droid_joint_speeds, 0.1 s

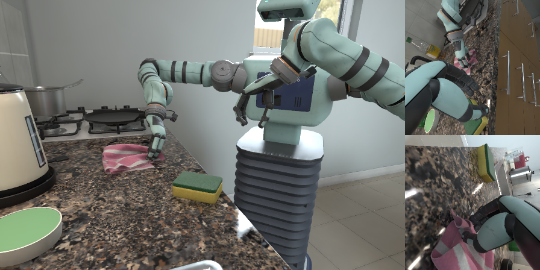R joints 45 92 -47 125 70 -43 17, 483 -302 15, 33 -21 -92, 64 76 5, 4, tips 13 34 101, 17 50 103, 3 51 104. L joints 80 37 -41 101 -118 94 132, 459 -22 143, 10 -4 -99, 6 100 -4, 26, tips 13 -20 104, 17 -59 106, 4 -59 106. Torso joints 222. Camera 1005 99 266, -87 -40 -28, -42 91 2

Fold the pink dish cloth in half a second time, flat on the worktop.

[0.01, 0.01, 0.00, 0.00, 0.02, 0.00, -0.01, 1.00, -0.001, 0.016, 0.004, 0.000, 0.000, 0.000, 0.000, 0.000, 0.000, 0.00, 0.00, 0.00, 0.00, 0.00, 0.00, 0.00, 0.67, 0.000, 0.000, 0.000, 0.000, 0.000, 0.000, 0.000, 0.000, 0.000, 0.000]
